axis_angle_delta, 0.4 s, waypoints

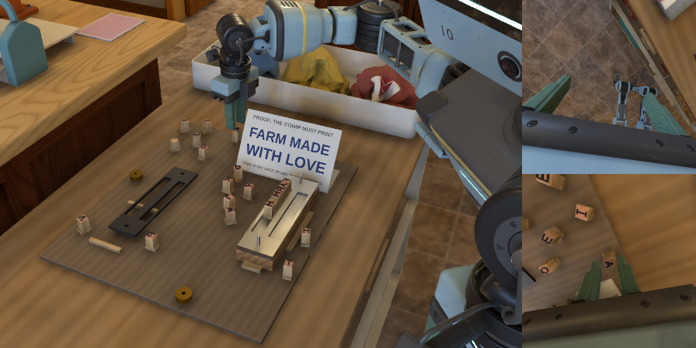R 413 -610 61, 0 0 -100, -77 -64 0, 25. L 414 307 329, 0 0 -100, 0 -100 0, 110. Base. Camera 630 496 737, -20 -78 -59, -97 23 2

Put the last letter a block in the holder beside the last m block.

right position: 0.0 0.1 -2.2; rotation: 0.00 0.04 -1.00 0.9
base: 0.0 0.0 0.0
